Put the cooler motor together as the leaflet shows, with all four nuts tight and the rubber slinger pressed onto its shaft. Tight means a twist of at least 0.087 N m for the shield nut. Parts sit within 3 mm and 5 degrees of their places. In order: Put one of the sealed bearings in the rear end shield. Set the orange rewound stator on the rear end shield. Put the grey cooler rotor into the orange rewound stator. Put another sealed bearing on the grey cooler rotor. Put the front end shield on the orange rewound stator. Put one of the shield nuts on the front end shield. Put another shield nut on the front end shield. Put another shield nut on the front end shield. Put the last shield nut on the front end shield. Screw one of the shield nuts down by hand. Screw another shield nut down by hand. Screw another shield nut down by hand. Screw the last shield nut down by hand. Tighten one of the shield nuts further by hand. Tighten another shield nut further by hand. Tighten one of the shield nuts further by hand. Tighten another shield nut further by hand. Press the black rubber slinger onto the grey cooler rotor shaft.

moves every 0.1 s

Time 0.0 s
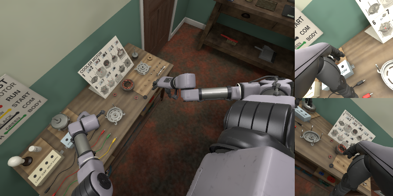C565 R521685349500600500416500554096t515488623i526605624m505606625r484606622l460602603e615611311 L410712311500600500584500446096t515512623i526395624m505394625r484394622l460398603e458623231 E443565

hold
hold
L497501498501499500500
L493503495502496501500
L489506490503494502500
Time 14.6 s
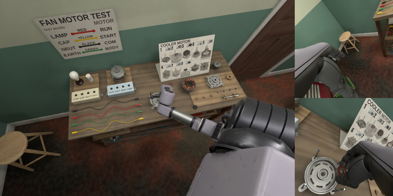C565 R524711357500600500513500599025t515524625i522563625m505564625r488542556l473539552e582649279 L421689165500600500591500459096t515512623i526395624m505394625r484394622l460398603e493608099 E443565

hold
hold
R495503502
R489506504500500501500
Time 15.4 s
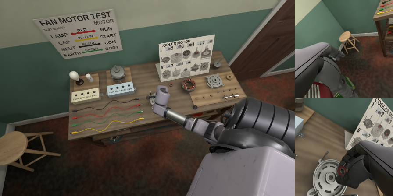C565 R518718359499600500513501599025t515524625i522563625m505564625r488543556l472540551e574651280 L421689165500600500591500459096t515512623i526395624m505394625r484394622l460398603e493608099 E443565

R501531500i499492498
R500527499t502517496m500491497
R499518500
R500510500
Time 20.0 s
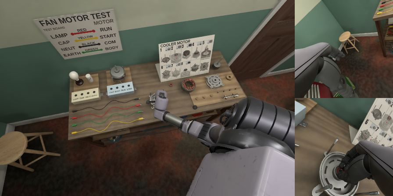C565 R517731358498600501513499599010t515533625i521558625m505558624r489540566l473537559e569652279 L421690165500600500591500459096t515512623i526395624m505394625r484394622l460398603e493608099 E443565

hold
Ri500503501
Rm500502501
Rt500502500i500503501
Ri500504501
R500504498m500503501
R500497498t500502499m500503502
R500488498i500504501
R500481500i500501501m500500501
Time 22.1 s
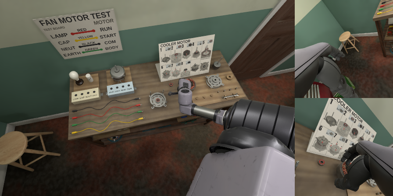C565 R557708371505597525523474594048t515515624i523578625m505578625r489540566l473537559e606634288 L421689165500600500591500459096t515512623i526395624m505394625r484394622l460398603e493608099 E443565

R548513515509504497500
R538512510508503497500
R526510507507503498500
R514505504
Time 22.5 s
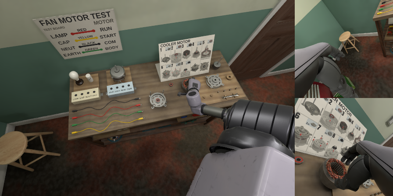C565 R573712376510593534526464590048t515515624i523578625m505578625r489540566l473537559e609631289 L421689165500600500591500459096t515512623i526395624m505394625r484394622l460398603e493608099 E443565

hold
R501500500
hold
R499501500
R497505501501501499500
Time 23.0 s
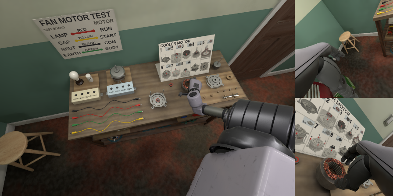C565 R575713377511592537527462588048t515515624i523578625m505578625r489540566l473537559e609631289 L421689165500600500591500459096t515512623i526395624m505394625r484394622l460398603e493608099 E443565

R495511502
R495520501
R498526500
R499526499
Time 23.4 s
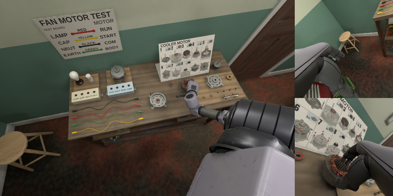C565 R574720378512592537527461588048t515515624i523578625m505578625r489540566l473537559e602637288 L421689165500600500591500459096t515512623i526395624m505394625r484394622l460398603e493608099 E443565

R500523499
R500514500
R501507500
hold
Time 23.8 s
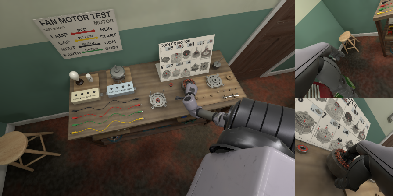C565 R574727378512592537527461588048t515515624i523578625m505578625r489540566l473537559e597640288 L421689165500600500591500459096t515512623i526395624m505394625r484394622l460398603e493608099 E443565

hold
hold
Rt500505500i500496500m500496500
Rt500506500i500495500m500495500
Rt500506500i500495500m500495500
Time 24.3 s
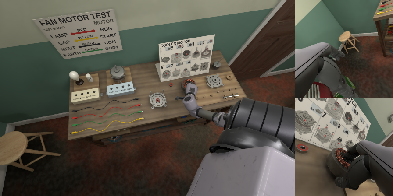C565 R574727378512592537527461588039t515520624i523575625m505574625r489540566l473537559e597640288 L421689165500600500591500459096t515512623i526395624m505394625r484394622l460398603e493608099 E443565

Rt500504500i500495500m500495500
Rt500504500i500495500m500495500
Rt500504500i500495500m500495500
Rt500504500i500499500m500495500
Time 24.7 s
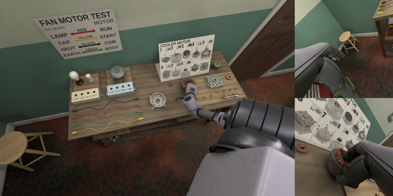C565 R574727378512592537527461588030t515525624i523570626m505569625r489540566l473537559e597640288 L421689165500600500591500459096t515512623i526395624m505394625r484394622l460398603e493608099 E443565

Rt500504500m500499500
Rt500504500
Rt500504500
Rt500505500
Rt500501500i500498500m500498500
Rt501516495i499490498m500490497r500500499l500500499
Rt504532486i498481495m500482493r500500497l500500497
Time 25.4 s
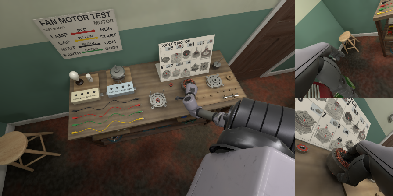C565 R574727378512592537527461588023t515530624i522569626m505568626r489540565l473537559e597640288 L421689165500600500591500459096t515512623i526395624m505394625r484394622l460398603e493608099 E443565

Rt506542477i498476491m500477489
Rt506540478r500500497
Rt506540478i498476491m500476489r500500497l500500498
Rl500500498
Rm500477489r500500497l500500498
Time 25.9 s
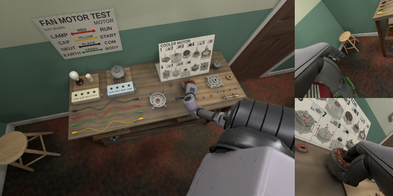C565 R574728378512592537528461588021t515532624i522568625m505567625r489540560l473537555e597640288 L421689165500600500591500459096t515512623i526395624m505394625r484394622l460398603e493608099 E443565

Rr500501497l500501498
hold
Rr500501498l500501498
hold
Rr500501498l500501498
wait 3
R500494500
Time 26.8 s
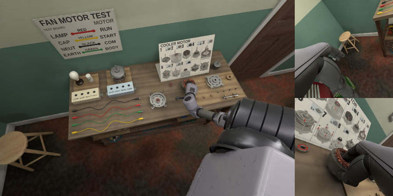C565 R574727378512592537528461588021t515532624i522568625m505567625r488542556l472539551e597640288 L421689165500600500591500459096t515512623i526395624m505394625r484394622l460398603e493608099 E443565

R500489500
R500485501
R498483502
R492482498503496499500
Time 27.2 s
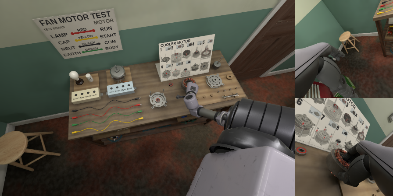C565 R573723377511593536527462589021t514532624i522568625m505568626r488542556l472539551e600638288 L421689165500600500591500459096t515512623i526395624m505394625r484394622l460398603e493608099 E443565

R485478491504493499500
R476475485504491499500
R471474483504491499500
R468475482504491499500
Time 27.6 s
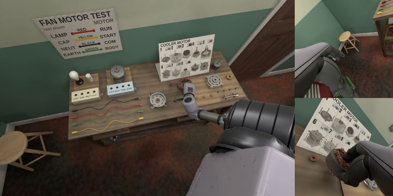C565 R563714370507592540516460590021t514532624i522568625m505568626r488542556l472539551e605636284 L421689165500600500591500459096t515512623i526395624m505394625r484394622l460398603e493608099 E443565

R468476481504492499500t507540479m500475487r500501500l500501499
R469477481504492500500
R468477481504492500500
R467478481504492500500
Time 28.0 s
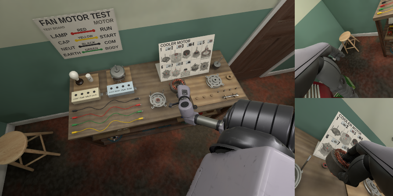C565 R549706362503590543505457590021t514532624i522568625m505568626r488543556l472540550e606636277 L421689165500600500591500459096t515512623i526395624m505394625r484394622l460398603e493608099 E443565

R466479480504492500500
R466482480504491500500
R466484480505491500500
R465490480505490501500
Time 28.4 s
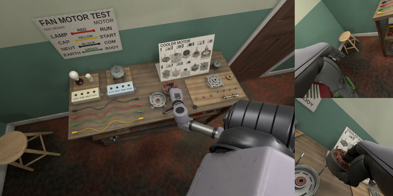C565 R534700353497589546494454589021t514532624i522568625m505568626r488543556l472540550e602640268 L421689165500600500591500459096t515512623i526395624m505394625r484394622l460398603e493608099 E443565

R467497481504490501500
R477506486504491501500
R487512492503493501500
R496509497
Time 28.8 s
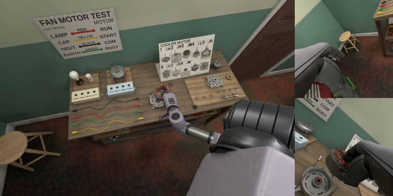C565 R525704347491588547484452586021t514532624i522568625m505568626r488543556l472540550e597642263 L421689165500600500591500459096t515512623i526395624m505394625r484394622l460398603e493608099 E443565

R499501500
hold
hold
R500496501503500500500
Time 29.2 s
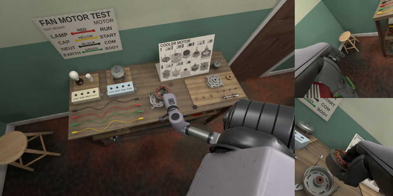C565 R525705347491588547484452586021t514532624i522568625m505568626r488543556l472540550e596643263 L421689165500600500591500459096t515512623i526395624m505394625r484394622l460398603e493608099 E443565

R499496501
R495498501t508541479
R490500501500500500500
R487500500499500500500
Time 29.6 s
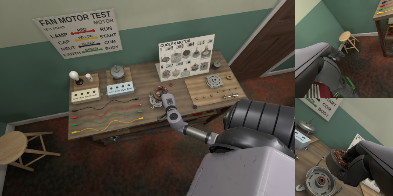C565 R523706348491588546483453587021t515531624i522568625m505567626r488543556l472540550e594644263 L421689165500600500591500459096t515512623i526395624m505394625r484394622l460398603e493608099 E443565

R487501500499500500500
R492510500500500500500
R497519501
R500523500
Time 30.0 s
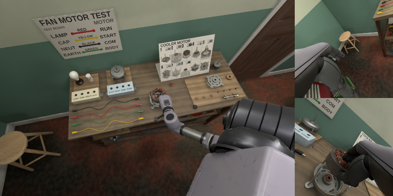C565 R520713347492589544483455588021t515531624i522568625m505567626r488543556l472540550e589646263 L421689165500600500591500459096t515512623i526395624m505394625r484394622l460398603e493608099 E443565

R501521500502500501500
R500517501
R500512501
R500504501
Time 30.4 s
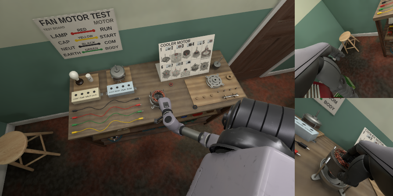C565 R520722347491589544484455588021t515531624i522568625m505567626r488543556l472540550e585648266 L421689165500600500591500459096t515512623i526395624m505394625r484394622l460398603e493608099 E443565

hold
hold
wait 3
R499495502
hold
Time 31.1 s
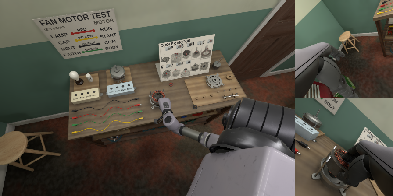C565 R520722348491589544484455588021t515531624i522568625m505567626r488543556l472540550e585648266 L421689165500600500591500459096t515512623i526395624m505394625r484394622l460398603e493608099 E443565

hold
hold
R500498498502500500500
R499500497501500499500
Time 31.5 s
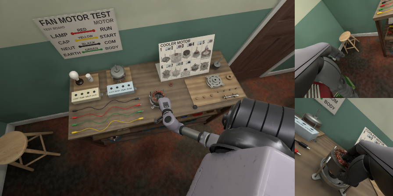C565 R520722347491589544483455588021t515531624i522568625m505567626r488543556l472540550e585648266 L421689165500600500591500459096t515512623i526395624m505394625r484394622l460398603e493608099 E443565

R499503498
R500504500502500500500m500475486
R500503500
R500502500
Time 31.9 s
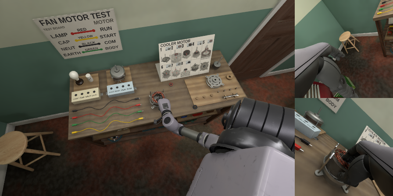C565 R520725347492590543483456588021t515531624i522568625m505567626r488543556l472540550e583649266 L421689165500600500591500459096t515512623i526395624m505394625r484394622l460398603e493608099 E443565

R500500500
R500499501
R500497502
R500497502
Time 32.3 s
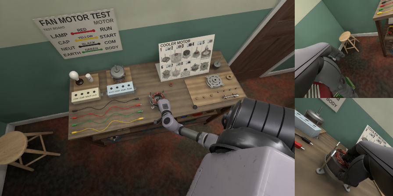C565 R520727347492590543483456588021t515531624i522568625m505567626r488543556l472540550e583649267 L421689165500600500591500459096t515512623i526395624m505394625r484394622l460398603e493608099 E443565

R499495502
R498495500
R499496499
R500496498
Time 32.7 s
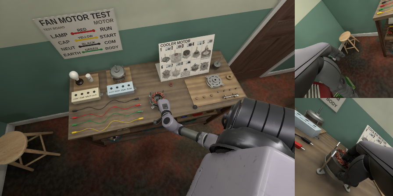C565 R519727347492590543483456588021t515531624i522568625m505567626r488543556l472540550e582649267 L421689165500600500591500459096t515512623i526395624m505394625r484394622l460398603e493608099 E443565

hold
R502496499
R502496500
R502496501
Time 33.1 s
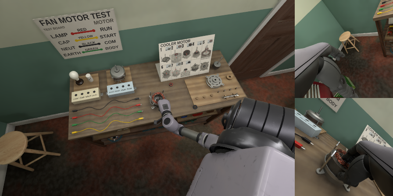C565 R520727346492590543483456588021t515531624i522568625m505567626r488543556l472540550e583649266 L421689165500600500591500459096t515512623i526395624m505394625r484394622l460398603e493608099 E443565

R501495503
hold
R499496502
hold
